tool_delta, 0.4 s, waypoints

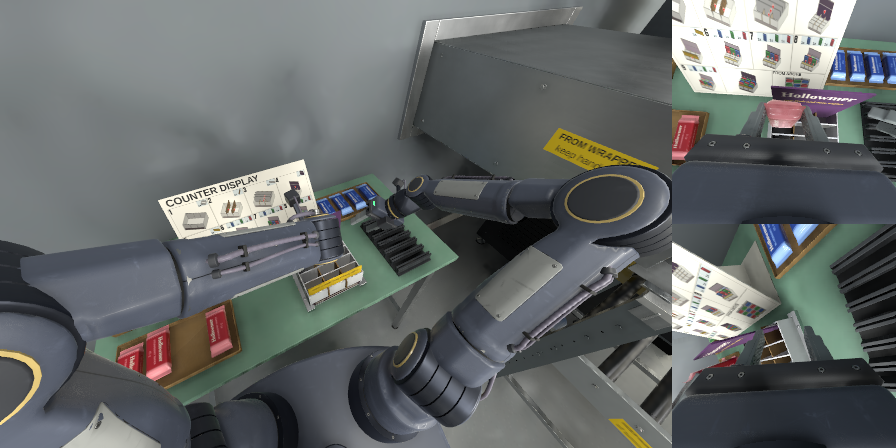R 82 536 467, -61 77 20, 79 61 7, 57. L -97 457 357, -32 74 60, 89 2 45, 49. Base. Camera 1533, 0 75 66, 100 0 0

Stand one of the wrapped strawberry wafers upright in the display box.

R543519507509509566500 L502507500500505500490 B500500500
